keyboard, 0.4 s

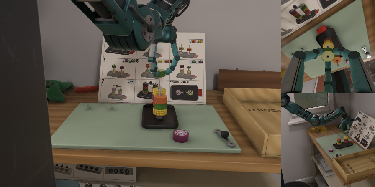R 63 170 841, -1 100 0, 48 0 -88, 33, tips 0 -25 152, 21 12 152, -22 13 152. Camera 331, 0 28 96, 100 0 0

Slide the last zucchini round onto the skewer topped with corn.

> f3 x15 middle 0 -1 0
